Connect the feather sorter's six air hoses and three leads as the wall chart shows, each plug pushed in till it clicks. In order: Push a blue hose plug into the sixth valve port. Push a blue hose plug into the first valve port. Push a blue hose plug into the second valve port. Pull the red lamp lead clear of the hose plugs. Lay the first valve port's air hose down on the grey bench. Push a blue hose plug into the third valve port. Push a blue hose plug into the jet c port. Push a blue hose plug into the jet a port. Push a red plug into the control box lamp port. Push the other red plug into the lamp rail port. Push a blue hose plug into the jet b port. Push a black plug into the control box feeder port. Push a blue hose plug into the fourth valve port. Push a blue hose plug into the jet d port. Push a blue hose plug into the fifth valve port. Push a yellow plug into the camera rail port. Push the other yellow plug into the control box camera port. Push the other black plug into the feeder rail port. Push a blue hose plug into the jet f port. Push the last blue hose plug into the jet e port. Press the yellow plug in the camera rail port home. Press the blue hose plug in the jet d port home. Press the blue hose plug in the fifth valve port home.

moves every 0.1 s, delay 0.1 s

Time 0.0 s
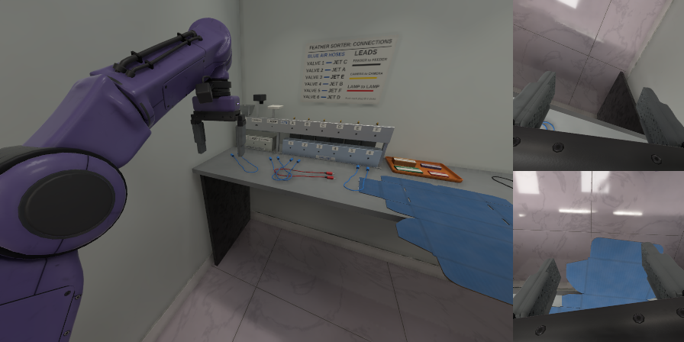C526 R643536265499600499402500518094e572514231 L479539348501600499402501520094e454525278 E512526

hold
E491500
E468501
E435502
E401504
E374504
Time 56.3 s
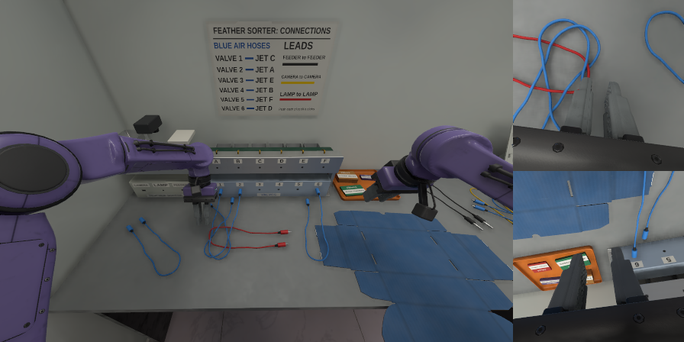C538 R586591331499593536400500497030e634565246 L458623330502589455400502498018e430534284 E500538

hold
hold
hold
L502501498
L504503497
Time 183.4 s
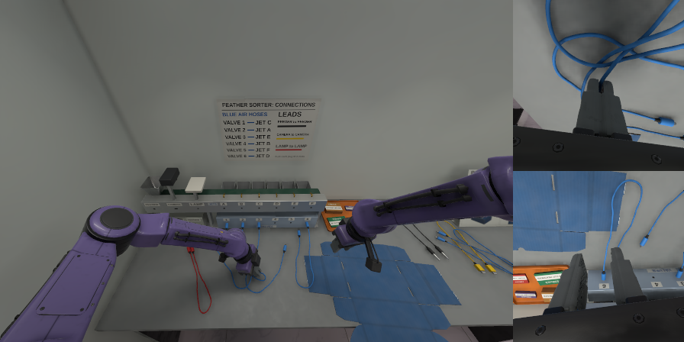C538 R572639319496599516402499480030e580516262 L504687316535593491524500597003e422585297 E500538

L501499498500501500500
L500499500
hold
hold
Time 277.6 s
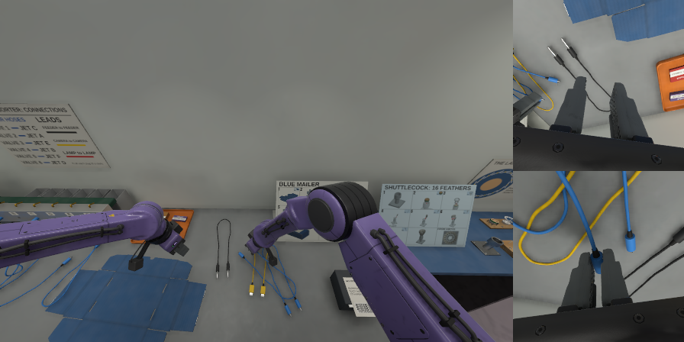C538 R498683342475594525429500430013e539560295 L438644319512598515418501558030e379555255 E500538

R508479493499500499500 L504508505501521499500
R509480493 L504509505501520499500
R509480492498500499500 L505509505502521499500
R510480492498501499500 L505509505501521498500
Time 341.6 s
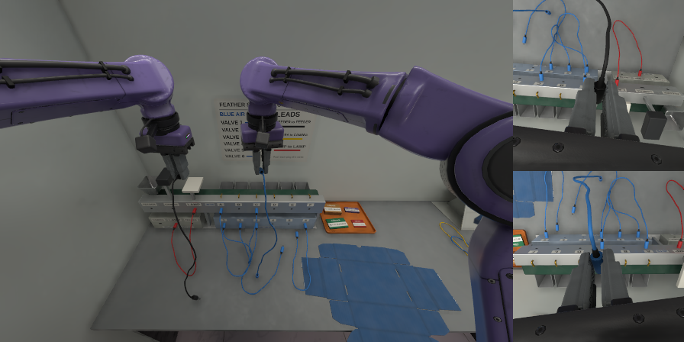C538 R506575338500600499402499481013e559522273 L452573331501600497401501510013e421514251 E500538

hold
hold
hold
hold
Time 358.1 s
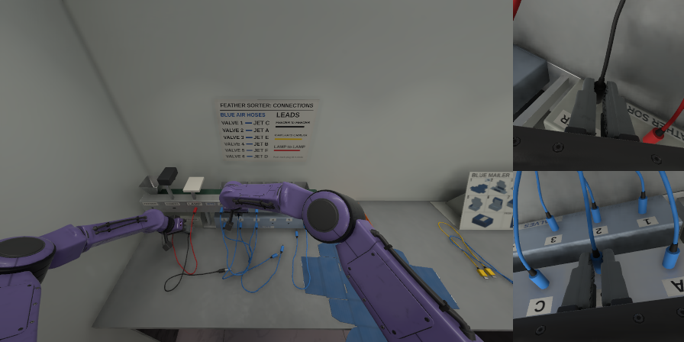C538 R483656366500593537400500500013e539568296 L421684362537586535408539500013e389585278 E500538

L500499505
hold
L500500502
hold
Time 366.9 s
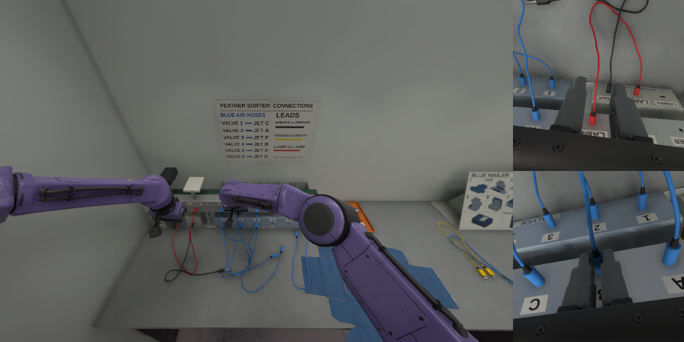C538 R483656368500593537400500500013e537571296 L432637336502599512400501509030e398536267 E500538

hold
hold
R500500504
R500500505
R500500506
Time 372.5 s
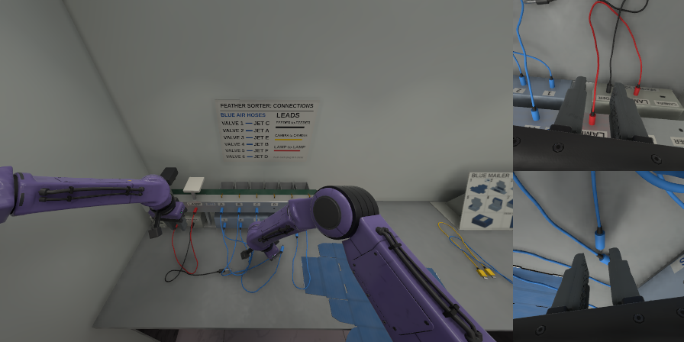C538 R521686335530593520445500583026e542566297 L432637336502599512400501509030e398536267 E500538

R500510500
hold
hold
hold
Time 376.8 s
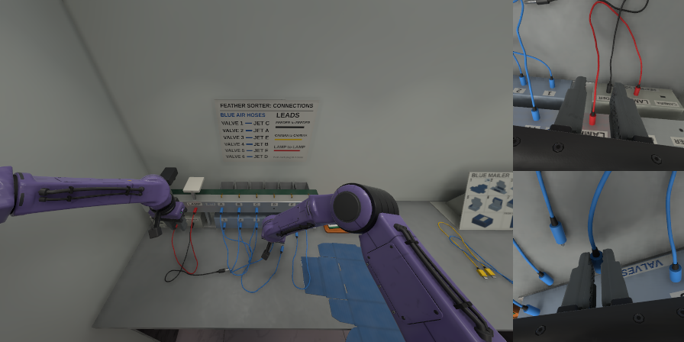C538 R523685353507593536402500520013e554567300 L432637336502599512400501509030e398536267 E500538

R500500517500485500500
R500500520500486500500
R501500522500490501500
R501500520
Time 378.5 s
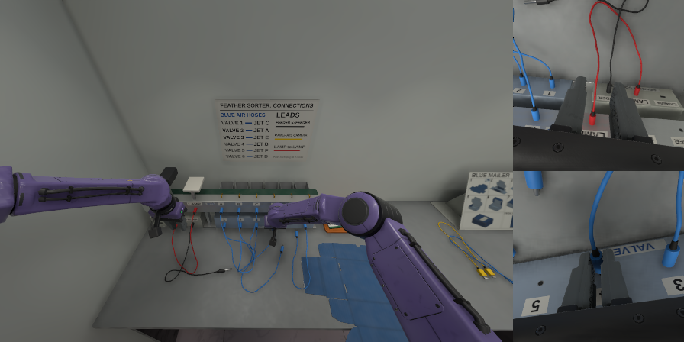C538 R523685368498593537400499499013e561575302 L432637336502599512400501509030e398536267 E500538

R500499501
R500499502
R500500503
R500500504
hold
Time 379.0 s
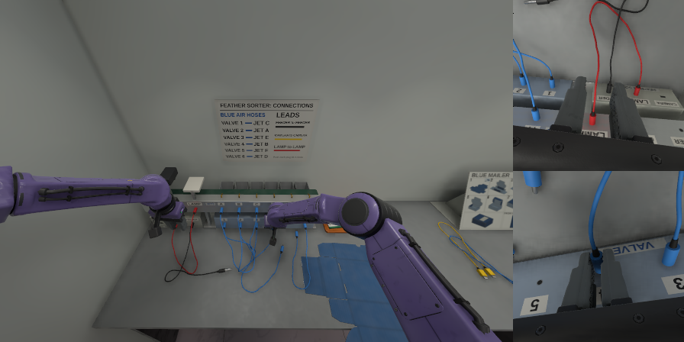C538 R523685368498593537400499499013e561576302 L432637336502599512400501509030e398536267 E500538

R500500504
R499500504
R499500505
hold
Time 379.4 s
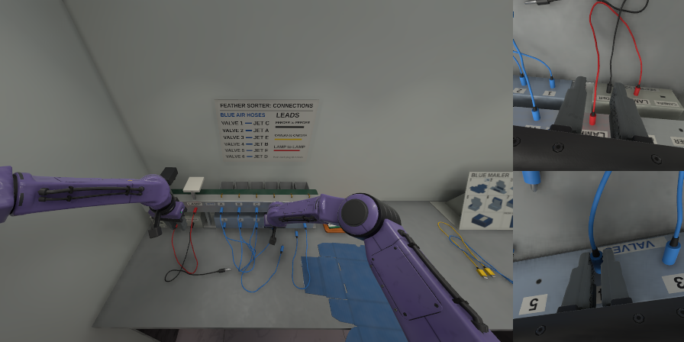C538 R523685369499593536400499499013e561577302 L432637336502599512400501509030e398536267 E500538

hold
hold
R499500505
R500500506
R500500507
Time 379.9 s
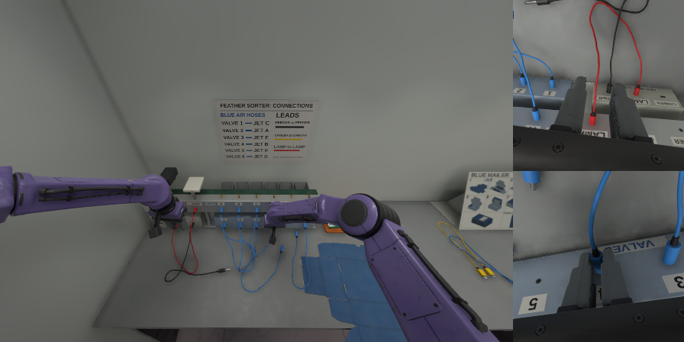C538 R522685369499593536400499499013e561577302 L432637336502599512400501509030e398536267 E500538

R500500508
R500500508501500500500
R500500509
R500500508
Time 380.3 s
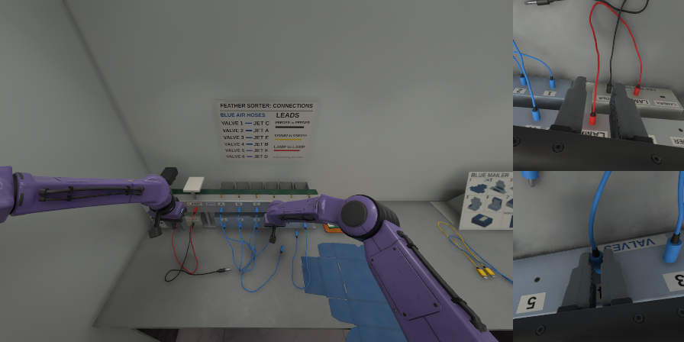C538 R523685371499593536400499499013e561578302 L432637336502599512400501509030e398536268 E500538

R499500508
hold
hold
hold
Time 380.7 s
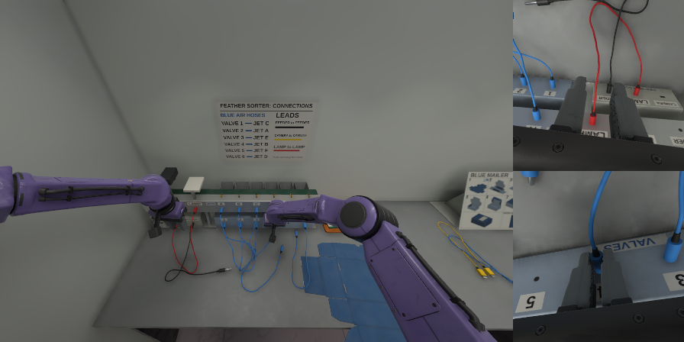C538 R522685371499594535400499499013e561579303 L432637336502599512400501509030e398536268 E500538

R500500506
R500500504
R499500502e503499500
R499500500
R499500498
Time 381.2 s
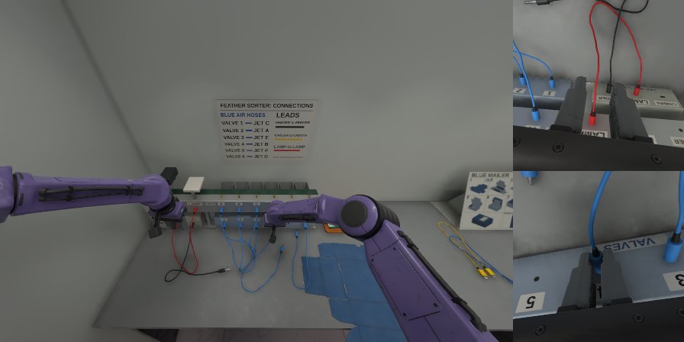C538 R523685370499593536400499499013e561578302 L432637336502599512400501509030e398536267 E500538

R499500497
R499500496
hold
hold
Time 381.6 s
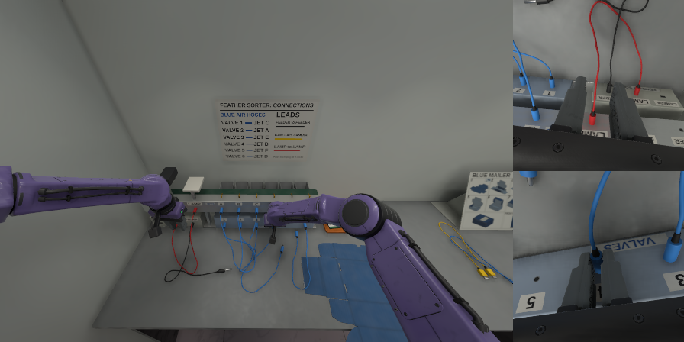C538 R523685370499593537400499499013e562577301 L432637336502599512400501509030e398536266 E500538

R499500498
R499500499499500500514
R499499500499500500511
R499499500
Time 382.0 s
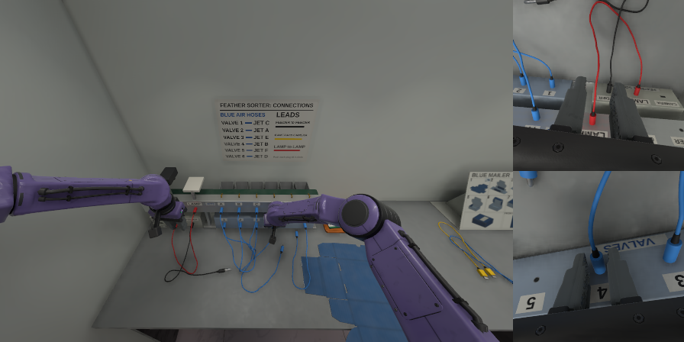C538 R522685370499593537400499499027e561578302 L432637336502599512400501509030e398536267 E500538

hold
R500500499
R500494497
R500487494
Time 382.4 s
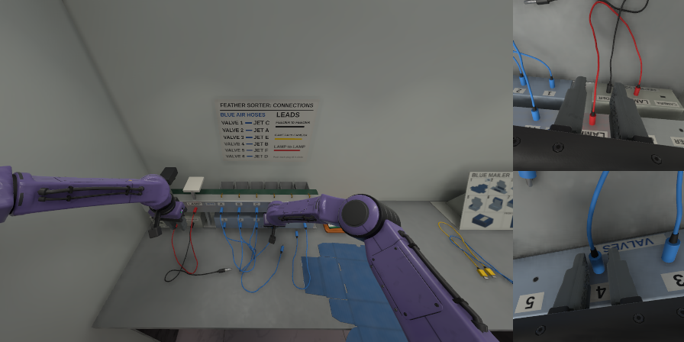C538 R522685370499593536400499499024e562578302 L432637336502599512400501509030e398536267 E500538

R502480490
R505479486
R516485484500501500500
R527493483
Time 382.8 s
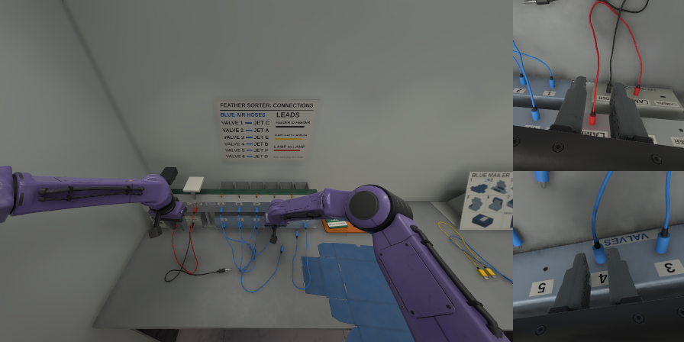C538 R523678366499593537400499499024e563570301 L432637336502599512400501509030e398536267 E500538

R536499485499503499500e520483496
R539501488499503499500
R541504493499505500500
R540508497500505500500
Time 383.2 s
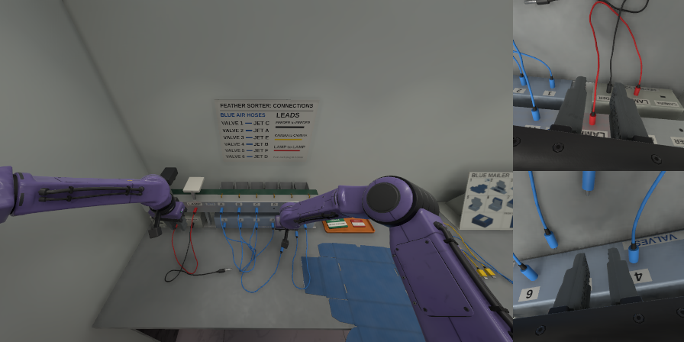C538 R536678361501593536400500502024e569563300 L432637336502599512400501509030e398536267 E500538

R537515499500506500500e515507500
R532521501500506499500
R524525502500505500500
R515524503
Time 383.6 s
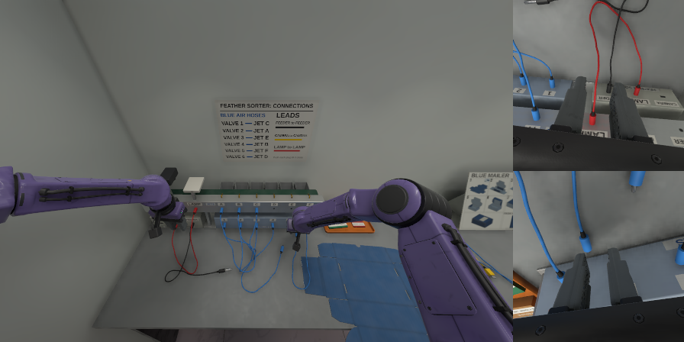C538 R549684361503593536400500510024e575565300 L432637336502599512400501509030e398536267 E500538

R507520503500501500500
R502515503
R500509502
hold
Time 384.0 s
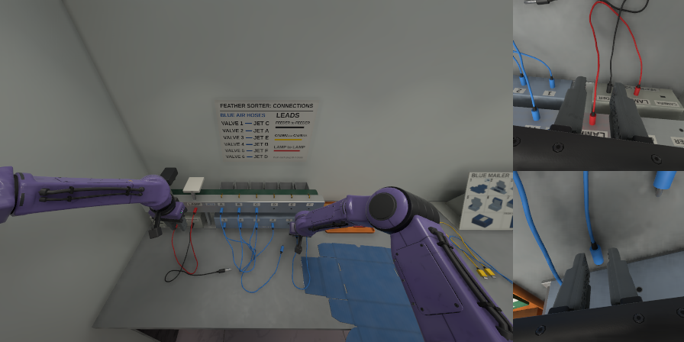C538 R552691362504593536401500511024e574571301 L432637336502599512400501509030e398536267 E500538

R500501500
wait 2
R500501501500500500497
R501503502
R502506504500500500507
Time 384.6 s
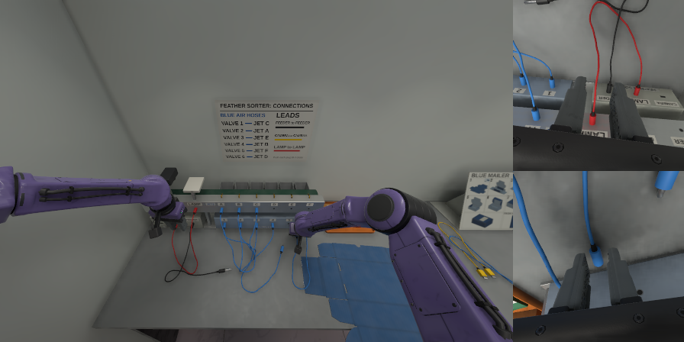C538 R552691362504593536401500511024e574572301 L432637336502599512400501509030e398536267 E500538

R503508505
R503509505500499500500
R502508505
R502507504
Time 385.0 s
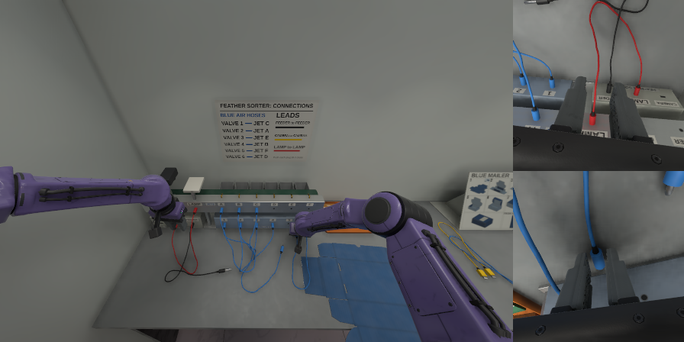C538 R553694364504593536401500511021e574575301 L432637336502599512400501509030e398536267 E500538

R502505503
R502504502
hold
hold
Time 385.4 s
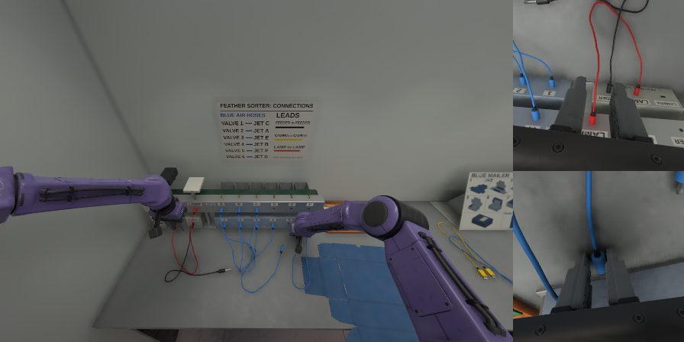C538 R553696365504593536401500510021e574578301 L432637336502599512400501509030e398536267 E500538

R500500500501500500479
hold
hold
hold
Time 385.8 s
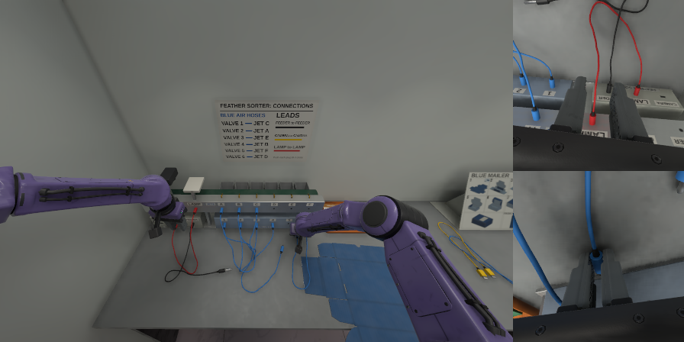C538 R553696365503593537401500510013e574578301 L432637336502599512400501509030e398536267 E500538

hold
hold
R499496499
R498491497500499500500
R496484495500498500500e507485498
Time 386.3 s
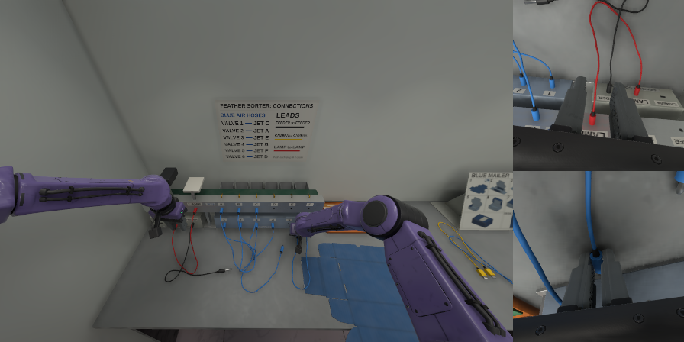C538 R553696365504593537401500510013e574578301 L432637336502599512400501509030e398536267 E500538

R495480492499497501500
R493475492499497501500
R492473492500497500500
R490472492500496500500
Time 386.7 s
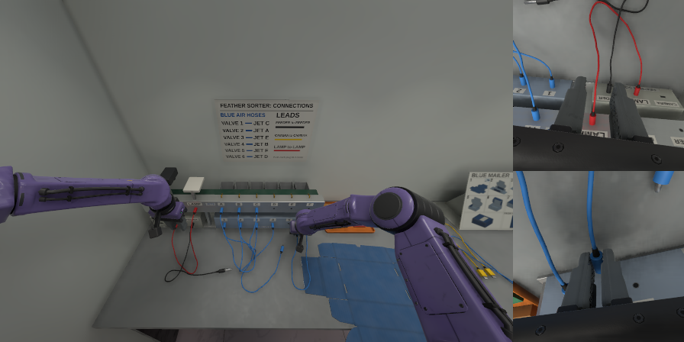C538 R551688363501593536400499507013e576571300 L432637336502599512400501509030e398536267 E500538

R489472492500496500500
R487472493499496500500
R486472494499496500500
R485472495500496500500e502481494
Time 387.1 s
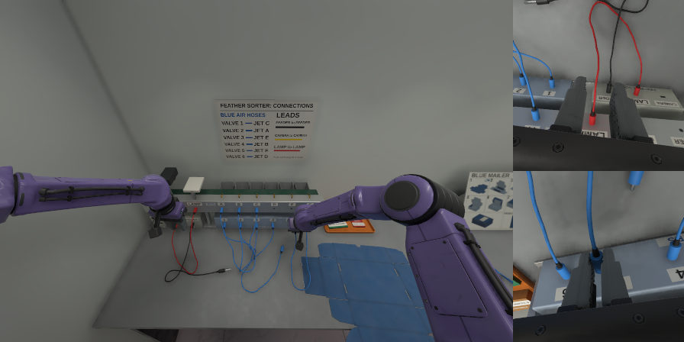C538 R547677360500593537400499502013e577561299 L432637336502599512400501509030e398536267 E500538

R484473496500497500500
R481475496
R479476496
R476479498
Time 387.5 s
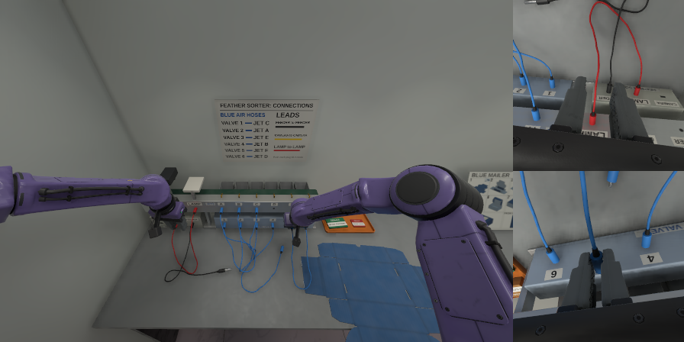C538 R541667358499593536400499499013e577554296 L432637336502599512400501509030e398536267 E500538

R474481499e491492498
R473484502
R473485504
R473487508
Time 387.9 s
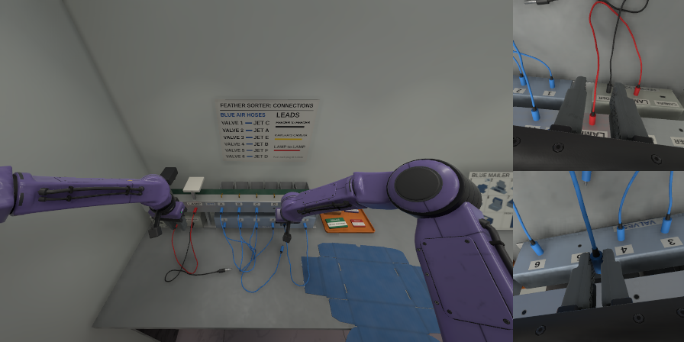C538 R531661358499593536400499498013e573551296 L432637336502599512400501509030e398536267 E500538

R475488511
R481492514
R490495517
R497499516
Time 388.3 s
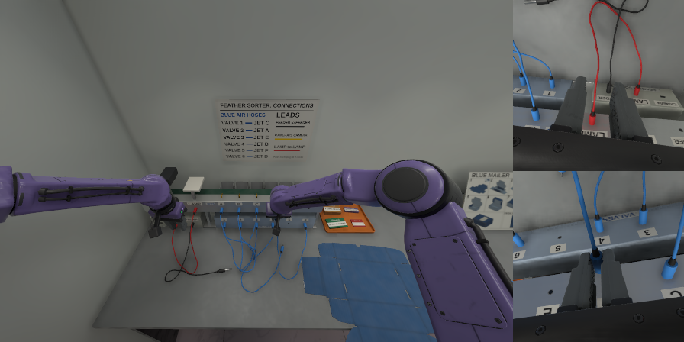C538 R523657362499593536400499498013e568551296 L432637336502599512400501509030e398536267 E500538

R500499514 L501500500
hold
R500499503
hold
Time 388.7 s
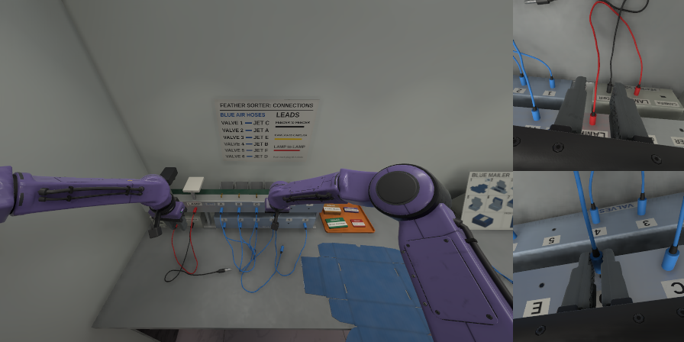C538 R523657367499593536400499498013e567555297 L432637336502599512400501509030e398536267 E500538

hold
hold
R500500502
R500500503
R500500504
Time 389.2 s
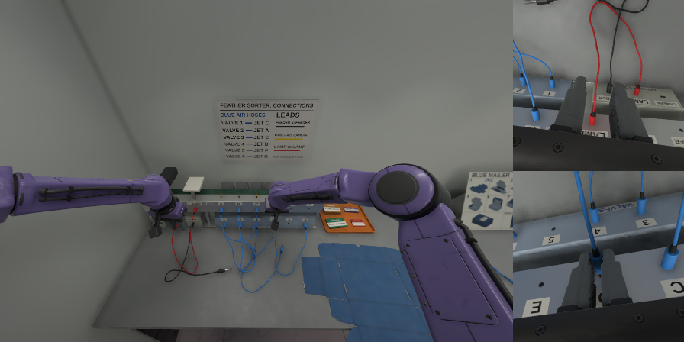C538 R523656367499593536400499498013e567555298 L432637336502599512400501509030e398536267 E500538

R500500504
R500500505
R500500505
R500500505
